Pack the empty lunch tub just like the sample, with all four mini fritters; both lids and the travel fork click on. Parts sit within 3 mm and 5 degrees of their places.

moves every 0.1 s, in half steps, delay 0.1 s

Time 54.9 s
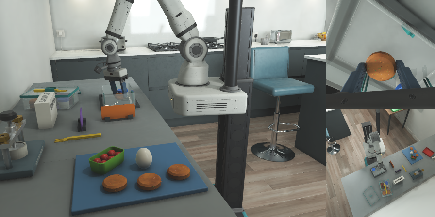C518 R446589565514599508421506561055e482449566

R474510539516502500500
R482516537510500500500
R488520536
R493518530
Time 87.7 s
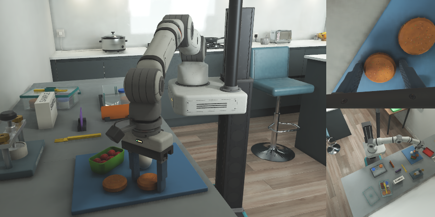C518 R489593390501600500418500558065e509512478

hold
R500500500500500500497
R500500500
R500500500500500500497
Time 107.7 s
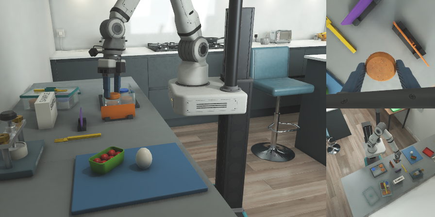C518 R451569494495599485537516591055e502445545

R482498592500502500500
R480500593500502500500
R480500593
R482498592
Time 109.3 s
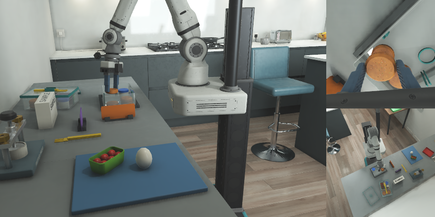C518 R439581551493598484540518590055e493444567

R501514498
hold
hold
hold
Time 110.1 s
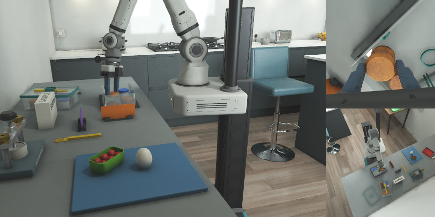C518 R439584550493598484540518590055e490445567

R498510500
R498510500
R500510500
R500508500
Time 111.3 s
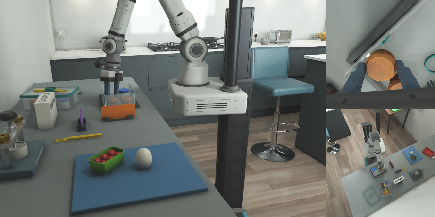C518 R439590550493598484540518590055e484448566

hold
hold
hold
R501500498
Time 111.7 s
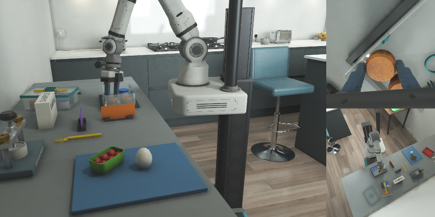C518 R439590550493598484540518590055e484449566

hold
hold
hold
R500500500500500500504
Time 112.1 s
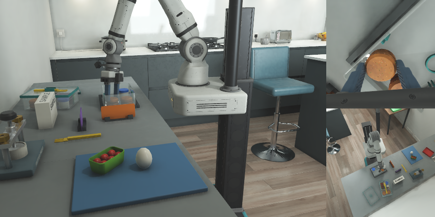C518 R439590550493598484540518590055e484449565

hold
hold
hold
hold
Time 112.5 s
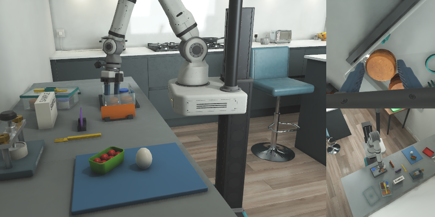C518 R439590550493598484540518590059e484449565

hold
R500490502
R500480502
R500466502
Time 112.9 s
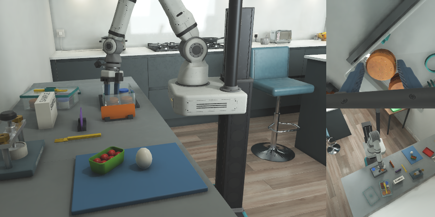C518 R439589550493598484540518590059e484448565

R503456503
R501436504
R502420500500500500503
R504424483
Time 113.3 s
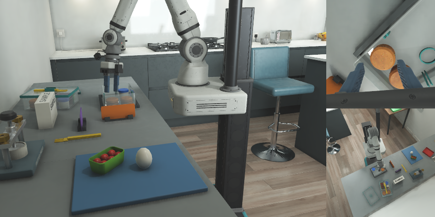C518 R439578550493598484540518590059e493444567

R507440461501502498506
R510468430503502497500
R513488407503502497504
R516498394503502497500
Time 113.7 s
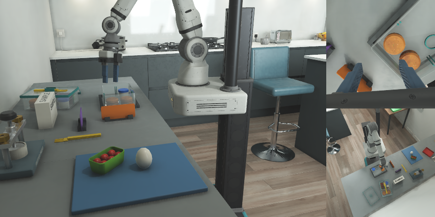C518 R441567540494599486541516590068e504440566

R516500394502504500504
R517500396502502500500
R516498394501502498503
R516500394501502498500
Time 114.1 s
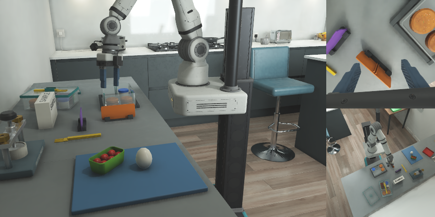C518 R444567518494599488543513589076e504441558

R516504394501502498504
R516504394501502498500
R516502394503504497504
R518500393
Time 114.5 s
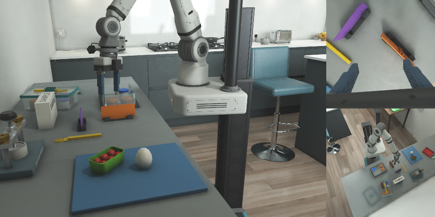C518 R448567496496599491545510589083e501444547

R520500393501502498504
R519500395501502498500
R515500396501502498504
R514500394501502498500
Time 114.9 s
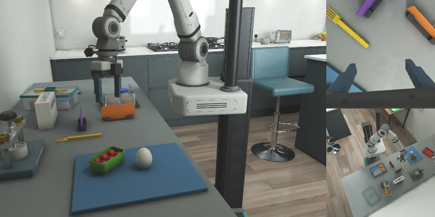C518 R451567474497600493547507588091e499449535

R516498394503502497504
R516500394504504499500
R517500396502504500504
R517498396501502498500
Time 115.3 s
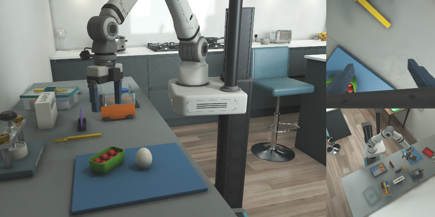C518 R455567452498600497549504587099e498457522

R517498396501502498504
R514500394501502498500
R515502396501502498500
R513506407502502500500
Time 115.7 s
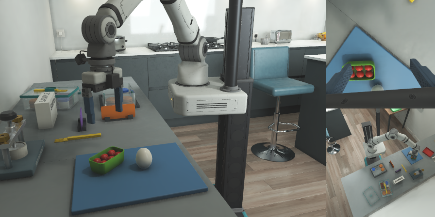C518 R458567431500600498550501586104e497468508

R512514417502502500500
R510522438
R505526458500500500503
R504524472
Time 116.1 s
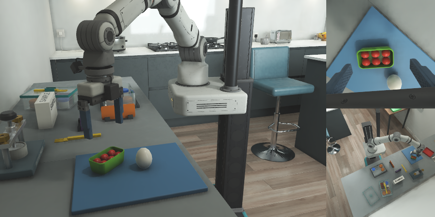C518 R460571415500600500551500586104e497482496

R503518479
R501510487
hold
hold
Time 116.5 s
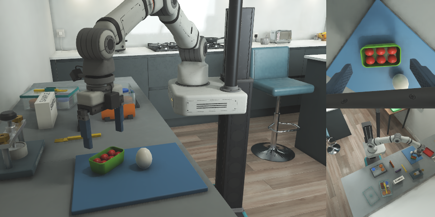C518 R461574411500600500551500586105e497488492

hold
R500500500
hold
hold
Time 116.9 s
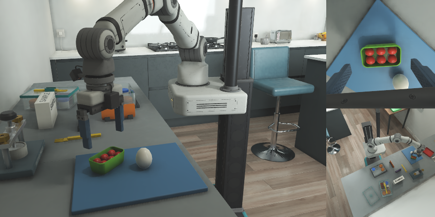C518 R461574411500600500551500586107e497488493

hold
R500506500
R500512500500500500497
R502522500500502500496
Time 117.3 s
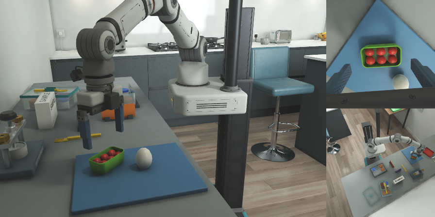C518 R461575411500600500551500586107e496488493

R502528501
R502534501
R500536502498502499500
R500536502
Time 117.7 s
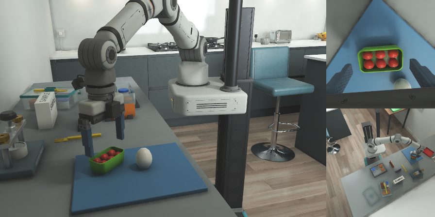C518 R461581411500600500552500585103e496490492

R500530502500502500500
R502524500
R501516498
R500510500
